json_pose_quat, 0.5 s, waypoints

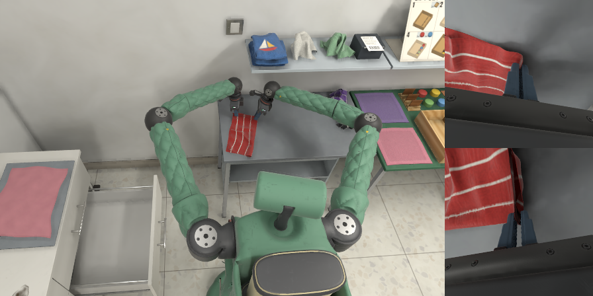R 877 -88 766, -3 30 -95, 97 -21 -9, 9. L 909 22 766, -3 -12 -99, 98 -21 -1, 3. Base. Camera -364 258 2120, 60 -8 -79, -9 -100 3
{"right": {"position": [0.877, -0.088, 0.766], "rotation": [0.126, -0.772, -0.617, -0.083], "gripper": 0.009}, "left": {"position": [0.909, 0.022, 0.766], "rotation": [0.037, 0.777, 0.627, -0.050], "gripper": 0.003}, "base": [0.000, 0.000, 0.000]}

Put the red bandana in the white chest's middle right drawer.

{"right": {"position": [0.866, -0.084, 0.791], "rotation": [0.091, -0.768, -0.625, -0.105], "gripper": 0.006}, "left": {"position": [0.898, 0.024, 0.791], "rotation": [0.076, 0.778, 0.624, -0.028], "gripper": 0.002}}
